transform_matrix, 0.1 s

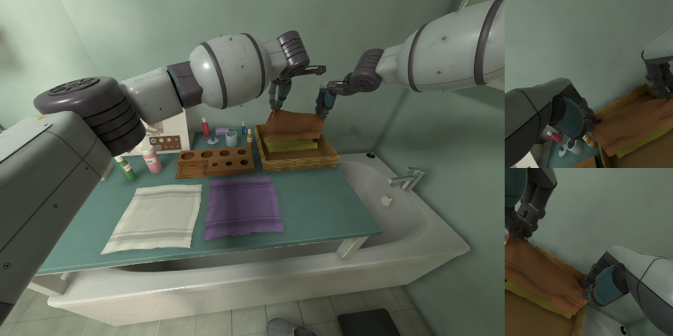R 920 -365 205, 22 1 -98, 98 1 22, 0, tips 20 47 154, 31 66 155, 5 64 155. L 927 -176 244, 21 1 -98, -98 -1 -21, 0, tips 21 -48 153, 31 -60 154, 5 -59 153. Base. Head -6 41. Camera 240 -9 527, 75 -7 -66, -10 -100 0
right matrix: -0.013 0.976 0.216 0.920 1.000 0.012 0.005 -0.365 0.003 0.216 -0.976 0.205; gripper: 0.000; thumb: 0.020 0.047 0.154; index: 0.031 0.066 0.155; middle: 0.005 0.064 0.155
left matrix: 0.016 -0.977 0.213 0.927 -1.000 -0.015 0.005 -0.176 -0.002 -0.213 -0.977 0.244; gripper: 0.000; thumb: 0.021 -0.048 0.153; index: 0.031 -0.060 0.154; middle: 0.005 -0.059 0.153
base: 0.000 0.000 0.000
head: -0.099 0.722

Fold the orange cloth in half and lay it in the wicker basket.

right matrix: -0.012 0.971 0.239 0.949 1.000 0.012 0.003 -0.365 0.000 0.239 -0.971 0.207; thumb: 0.026 0.082 0.138; index: 0.029 0.045 0.144; middle: 0.007 0.051 0.148
left matrix: 0.016 -0.972 0.235 0.958 -1.000 -0.015 0.004 -0.176 -0.001 -0.235 -0.972 0.242; thumb: 0.025 -0.081 0.138; index: 0.028 -0.038 0.143; middle: 0.007 -0.049 0.148
